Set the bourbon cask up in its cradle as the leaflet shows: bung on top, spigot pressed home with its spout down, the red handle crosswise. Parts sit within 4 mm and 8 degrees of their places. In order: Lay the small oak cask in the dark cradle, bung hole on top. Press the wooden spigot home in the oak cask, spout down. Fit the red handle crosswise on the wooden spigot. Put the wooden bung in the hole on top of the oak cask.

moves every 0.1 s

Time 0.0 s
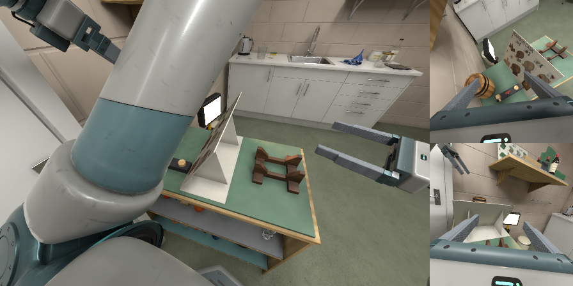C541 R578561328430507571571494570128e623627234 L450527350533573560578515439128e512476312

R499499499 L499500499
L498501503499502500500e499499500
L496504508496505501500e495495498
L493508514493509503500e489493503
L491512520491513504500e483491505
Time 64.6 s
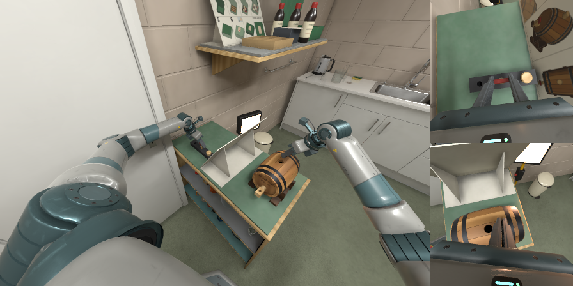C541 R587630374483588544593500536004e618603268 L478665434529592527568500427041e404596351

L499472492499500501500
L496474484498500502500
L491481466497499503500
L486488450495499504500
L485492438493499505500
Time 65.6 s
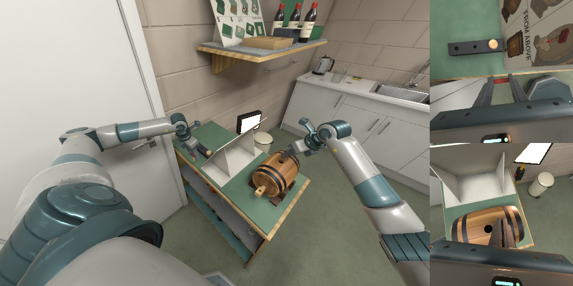C541 R587630374483588544593500536004e619603269 L471653391515598515573499432041e386582343

L512492434492495506500
L520492436492495505500
L528493439492495504500
L535495442493496502500
L541497447494496501500
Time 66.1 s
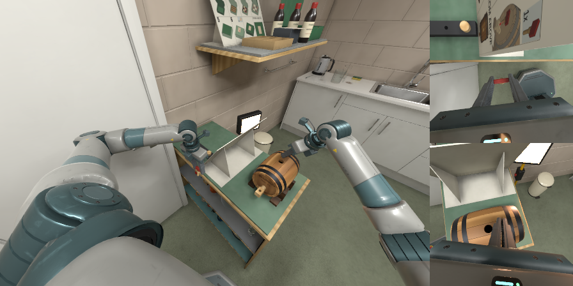C541 R587630374483588544593500536004e618603269 L482650364509599505578497437041e391588346

L546498451495497500500
L551498456497498499500
L555498460498499498500
L557499465500500497500e561530513
L560498469502501496500e561517516
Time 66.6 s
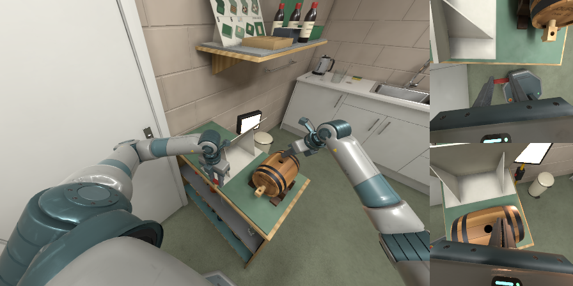C541 R586629374483588544593500536004e618602269 L506649346511599503579493440041e415603352

L561498474504502495500e562510515
L563497478505503494500e562502515
L565496483508505494500e563503512
L565494488511507493500e563504507
L563491492514508492500e559498506
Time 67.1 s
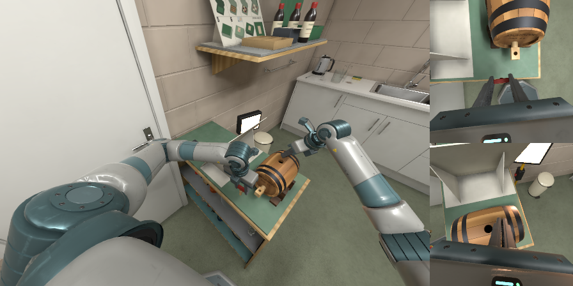C541 R586630374483588544593500536004e618602269 L532648338518598512575494434041e443606358

L558490497515508492500e552490507
L545490500513507493500e539489505
L531493500509505495500
L515496500505503497500
L506498500
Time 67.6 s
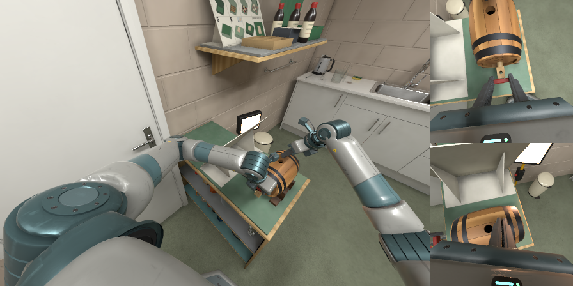C541 R586630374483588544593500536004e618603269 L550645337529592526568500427041e460604360

hold
hold
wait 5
L499500500
hold
hold
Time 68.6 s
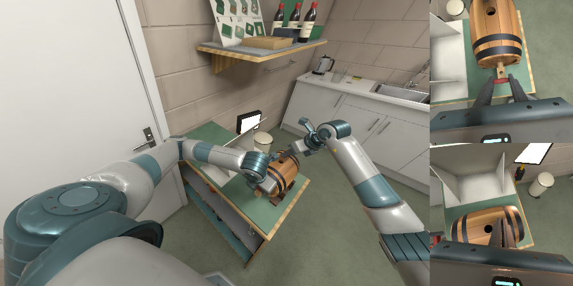C541 R586630374483588544593500536004e618603269 L550645338529592526568500427041e459604360

hold
L507502506
L512505512500500499500
L514507514
L511508511
L507508506
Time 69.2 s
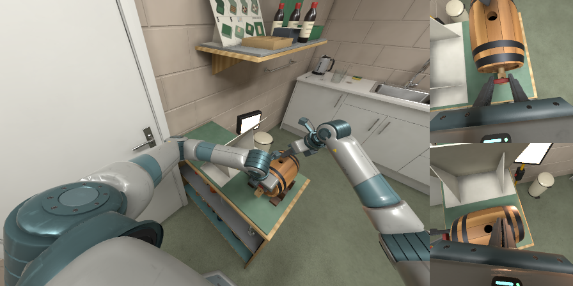C541 R586630374483588544593500536004e618603269 L555647342530592526568499427041e460604360

L503509502
L501508500
L500508499
hold
hold
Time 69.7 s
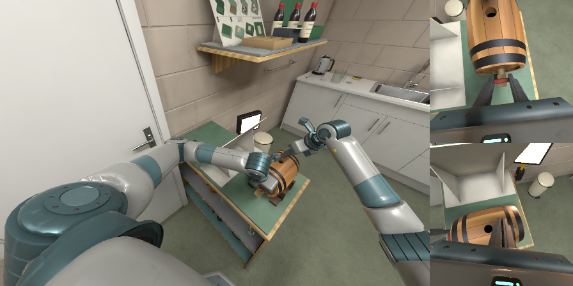C541 R586630374483588544593500536004e618603269 L555651343530592526568499427041e460606359

hold
hold
L500503500
L500506500
L500509500
L500509500
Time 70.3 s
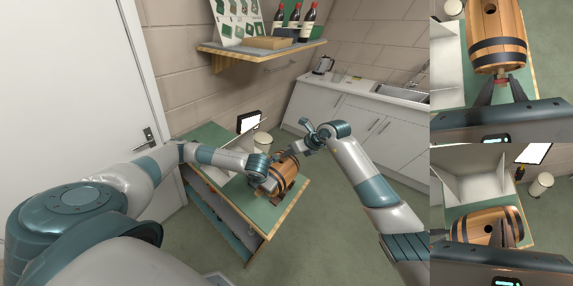C541 R586630374483588544593500536004e618603269 L555653343530592526568499427041e459607358

L500509500
L500507499
L499505499
hold
hold
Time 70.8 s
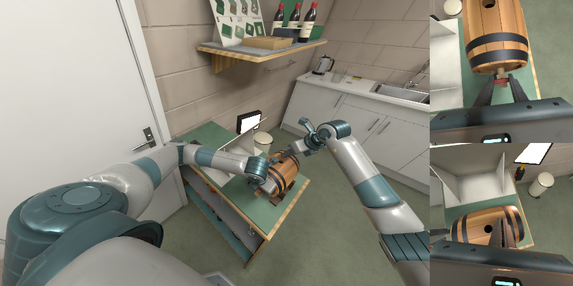C541 R586630374483588544593500536004e618603269 L556656343530592527568499427041e458608358

L500499500
hold
hold
hold
L500500499500500500523
hold
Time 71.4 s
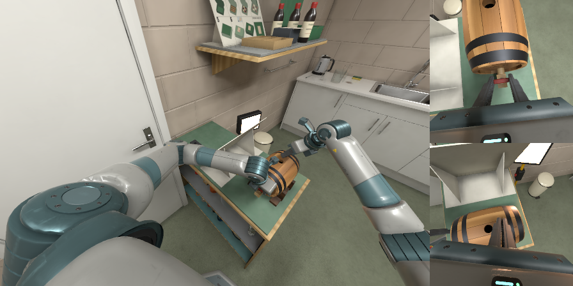C541 R586630374483588544593500536004e618603269 L556655343530592526568499427041e459608358

hold
hold
R500505498 L499496499
R500501499 L497487498
R499495499 L496477497
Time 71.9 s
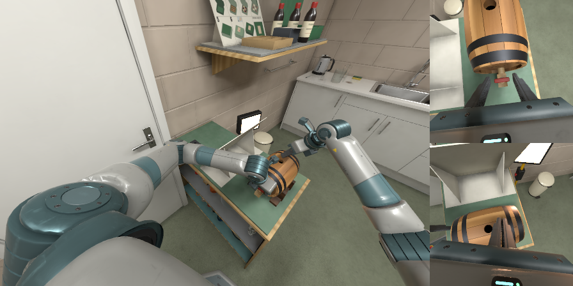C541 R586629374483589543593500536004e618602269 L555653342530592526568499427064e458607358

R499488499 L495470495
R499483498 L494465496
R499482498 L492461498
R500485497 L489458505500499500500
R501487497 L484453516
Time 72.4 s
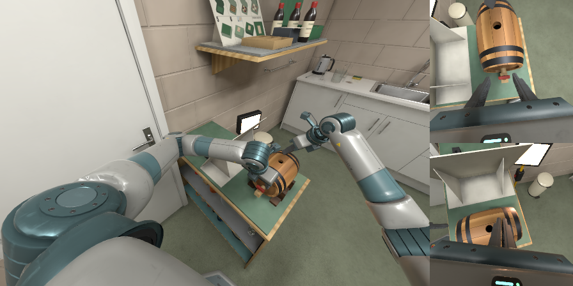C541 R586623374483589543593500536004e618599270 L551636343530592526568499427064e459600361

R503490495 L480451525e481465516
R506494491 L476451531501500500500e471452519
R507496485 L473454534501499500497e465450517
R508497480 L470457536501499500507
R507496478500499501500 L468461538500498500491
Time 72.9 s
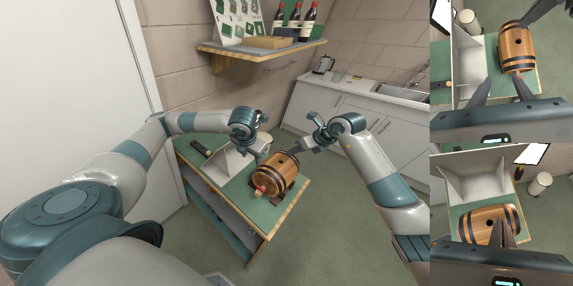C541 R589621368484589543593500536004e622599267 L539615358530591528569499428061e446581368

R508495477 L465465540501498500500
R507495476500498500500 L463469543501498500500
R506495475 L461476544501498500500
R506495475 L460482545500498500500
R507495476500499500500 L459490546500498500500
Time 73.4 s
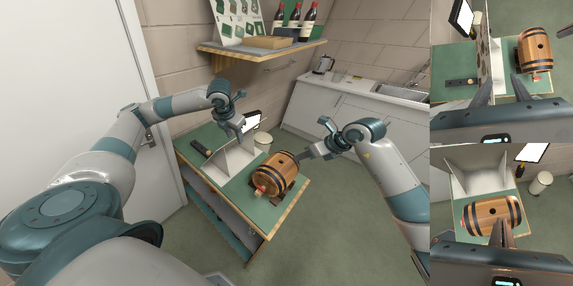C541 R592619359483589543593500537004e627600259 L524605376530591529571499430052e425571367

R509496476 L459499546500498501500
R510496477499500500500e508504486 L459510545
R512495478499501501500 L462520543499499501500
R512495478499501501500 L465531539e471502486
R514495478499502501500 L469540535499499501500
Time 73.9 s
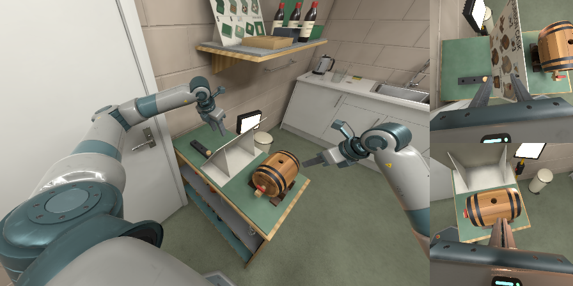C541 R596617349482589543593501537004e632602252 L506610397528592527572499431052e407570360

R514496478 L474547530499500501500
R514495479499502500500 L478552526498500502500
R512495479499501500500 L481554524
R509496479 L484556522499500502500
R506497480 L485557520
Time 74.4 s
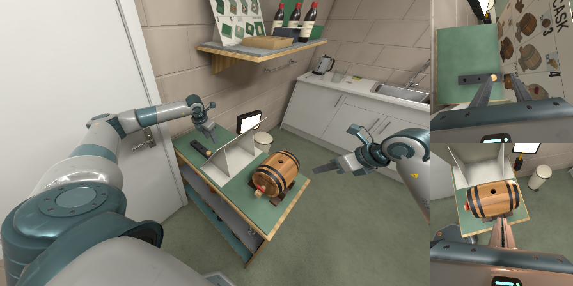C541 R602616339483589542594501535004e637602244 L495637411526594524572498431052e402576356

R504498482500499500500 L487557519500500502500
R502498485 L488556519500499502500
R501499489500499499500 L490551517
R501499492 L493539513501499501500
L495524508
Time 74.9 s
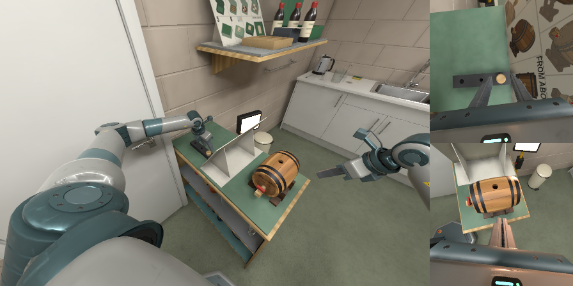C541 R603615334484589542593500536004e639602240 L490660419523594524573499431052e404585355

R500499496 L498510503
L500502500
hold
hold
hold
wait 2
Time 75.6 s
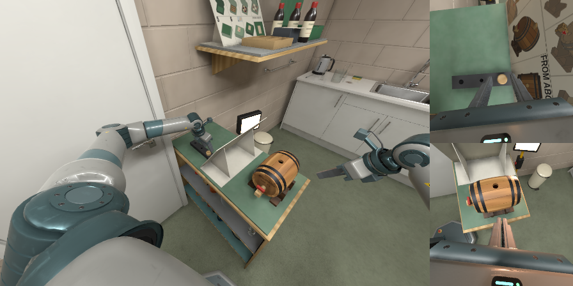C541 R603615334484589542593500536004e639602239 L490662420523594524573500432052e405586355

hold
hold
R501499498 L501497498
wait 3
L501507498
L500515498
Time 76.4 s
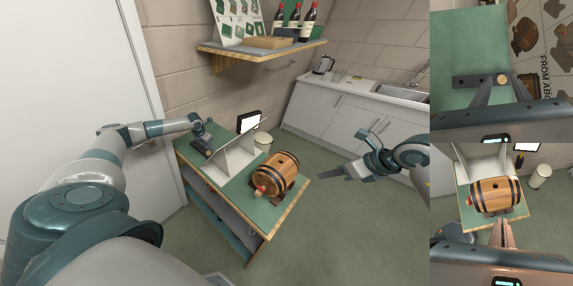C541 R603615334484589542593500536004e639602239 L490662420523594525573500432052e405586355

L500520498
L500518499
L500515498
L500512498
L500508498
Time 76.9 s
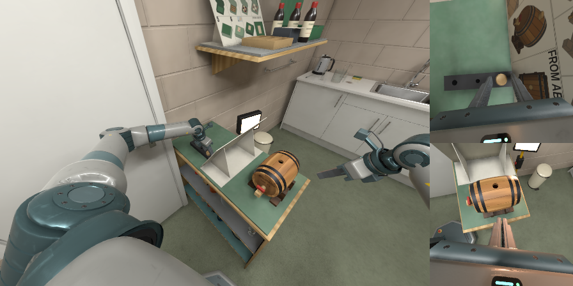C541 R603615334484589542593500536004e639602239 L490670419523594524573500432052e406590354

hold
hold
L500498499500500500460
L500498499500500500460
L500498499500500500467
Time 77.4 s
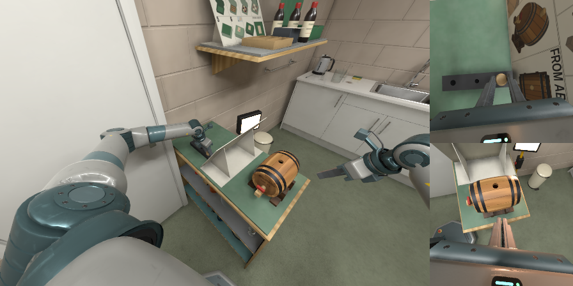C541 R603615334484589542593500536004e639602239 L490671419523594524573500432033e406590354

hold
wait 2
L501492498
L501485498
L500478499
L500475498e499488504
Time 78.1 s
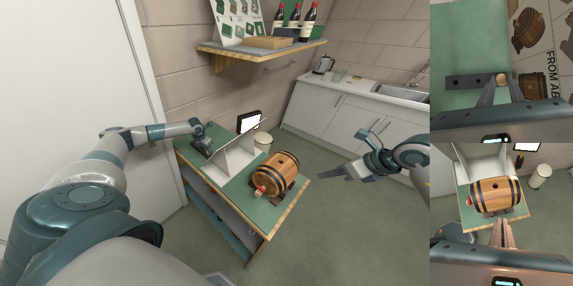C541 R603615334484589542593500536004e639602239 L490667419523594524573500432032e405589354

L502470498
L505466496
L513460492501501500500
L520454487501502500500
L525448485501502500500
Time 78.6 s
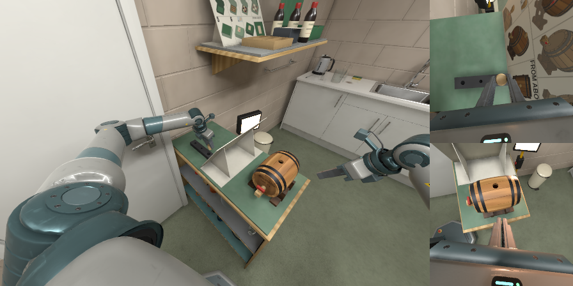C541 R603615334484589542593500536004e640602239 L494652417524594525572500431032e405583356

L526445484500502500500
L526444483500502500500
L525445483501502500500
L525445483
L525445482501502499500
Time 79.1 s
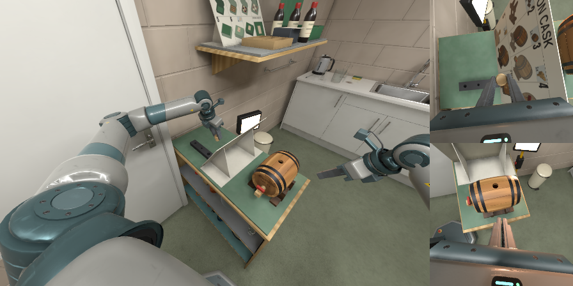C541 R603615334484589542593500536004e639602239 L505627410525593526570501429032e411576361

L527447480501502499500
L530449478501503500500
L534453476501502500500e534483515
L537458473501503500500
L542467470
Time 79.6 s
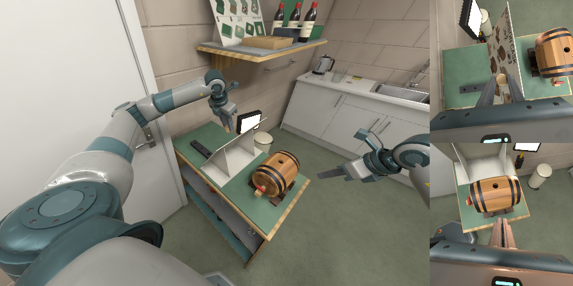C541 R603615334484589542593500536004e639602239 L520605401526593527568502427032e423569367

L545476467500503500500
L548488464500503500500
L549498463500504501500
L548508463499503501500
L547513463499503500500
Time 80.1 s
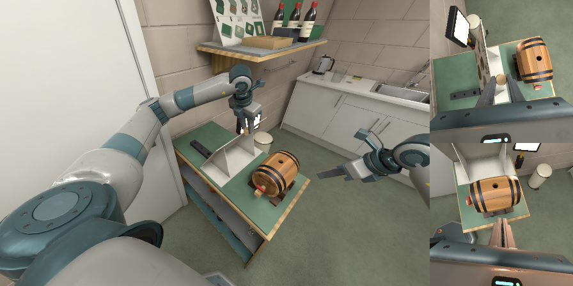C541 R603615334484589542593500536004e639602239 L541600386526593525564503423032e444568371

L546519463499503500500
L544523464499503500500
L543526464498503500500
L542527464
L540527465499502500500
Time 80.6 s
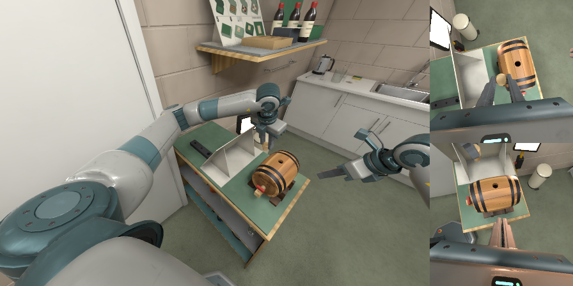C541 R603615334484589542593500536004e639602239 L559610371527594522561501421032e464575370

L537525467499502500500
L528520473
L519514481499501499500
L509506490
hold
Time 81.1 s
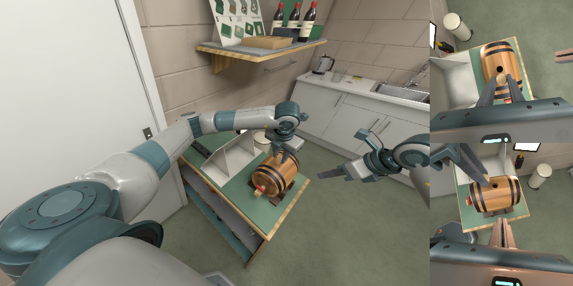C541 R603615334484589542593500536004e639602239 L573620359527594520559500420032e476580366

hold
hold
hold
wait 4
L498500500
hold
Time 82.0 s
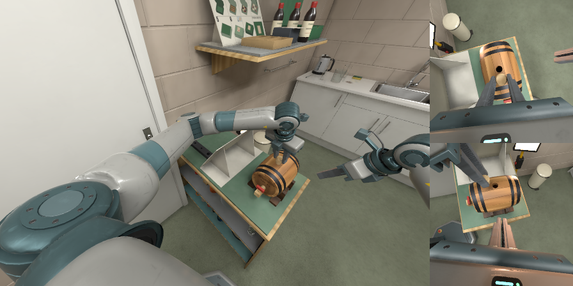C541 R603615334484589542593500536004e639602239 L574620359528594520559500420032e476580366

hold
L498499499
hold
hold
L506501506
L513503513500500501500
